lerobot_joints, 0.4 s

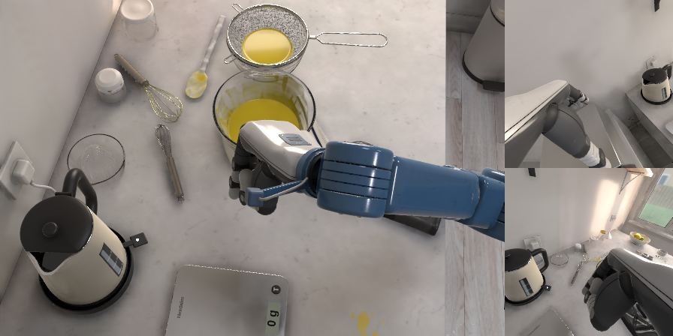R joints 33 37 -10 115 12 -110 81, 759 -451 273, 35 15 -93, 42 -91 1, 0, tips 30 63 114, 24 68 177, 9 62 105, -14 57 94, -32 55 85. L joints 76 -3 -27 79 16 -115 30, 855 -11 506, 0 0 -100, -100 0 0, 136, tips 21 15 175, 30 -148 177, 6 -149 178, -18 -150 173, -40 -147 146. Torso joints 508. Camera 673 -69 1052, 8 -48 -87, -99 -17 0
{"right_j1.pos": 33.4, "right_j2.pos": 37.2, "right_j3.pos": -10.5, "right_j4.pos": 115.3, "right_j5.pos": 12.0, "right_j6.pos": -110.3, "right_j7.pos": 80.9, "right_grip.pos": 0, "right_thumb_x.pos": 29.8, "right_thumb_y.pos": 62.8, "right_thumb_z.pos": 114.1, "right_index_x.pos": 24.3, "right_index_y.pos": 68.2, "right_index_z.pos": 176.9, "right_middle_x.pos": 8.7, "right_middle_y.pos": 61.8, "right_middle_z.pos": 105.5, "right_ring_x.pos": -14.5, "right_ring_y.pos": 56.8, "right_ring_z.pos": 94.2, "right_little_x.pos": -32.0, "right_little_y.pos": 55.4, "right_little_z.pos": 85.1, "left_j1.pos": 75.7, "left_j2.pos": -3.4, "left_j3.pos": -27.1, "left_j4.pos": 79.3, "left_j5.pos": 15.5, "left_j6.pos": -114.8, "left_j7.pos": 30.3, "left_grip.pos": 100, "left_thumb_x.pos": 21.3, "left_thumb_y.pos": 15.4, "left_thumb_z.pos": 175.3, "left_index_x.pos": 29.9, "left_index_y.pos": -148.5, "left_index_z.pos": 177.0, "left_middle_x.pos": 5.7, "left_middle_y.pos": -149.0, "left_middle_z.pos": 177.9, "left_ring_x.pos": -17.8, "left_ring_y.pos": -150.0, "left_ring_z.pos": 172.6, "left_little_x.pos": -39.9, "left_little_y.pos": -147.0, "left_little_z.pos": 145.9, "t1.pos": 508.5}

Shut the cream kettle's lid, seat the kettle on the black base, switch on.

{"right_j1.pos": 33.7, "right_j2.pos": 37.2, "right_j3.pos": -10.4, "right_j4.pos": 115.2, "right_j5.pos": 12.4, "right_j6.pos": -110.8, "right_j7.pos": 80.6, "right_grip.pos": 0, "right_thumb_x.pos": 29.8, "right_thumb_y.pos": 62.8, "right_thumb_z.pos": 115.6, "right_index_x.pos": 24.1, "right_index_y.pos": 70.2, "right_index_z.pos": 177.4, "right_middle_x.pos": 8.6, "right_middle_y.pos": 61.8, "right_middle_z.pos": 105.4, "right_ring_x.pos": -14.5, "right_ring_y.pos": 56.8, "right_ring_z.pos": 94.1, "right_little_x.pos": -32.0, "right_little_y.pos": 55.4, "right_little_z.pos": 85.0, "left_j1.pos": 75.7, "left_j2.pos": -3.4, "left_j3.pos": -27.2, "left_j4.pos": 79.3, "left_j5.pos": 15.5, "left_j6.pos": -114.8, "left_j7.pos": 30.3, "left_grip.pos": 100, "left_thumb_x.pos": 21.3, "left_thumb_y.pos": 15.4, "left_thumb_z.pos": 175.3, "left_index_x.pos": 29.9, "left_index_y.pos": -148.5, "left_index_z.pos": 177.0, "left_middle_x.pos": 5.7, "left_middle_y.pos": -149.0, "left_middle_z.pos": 177.9, "left_ring_x.pos": -17.8, "left_ring_y.pos": -150.0, "left_ring_z.pos": 172.6, "left_little_x.pos": -39.9, "left_little_y.pos": -147.0, "left_little_z.pos": 145.9, "t1.pos": 508.5}
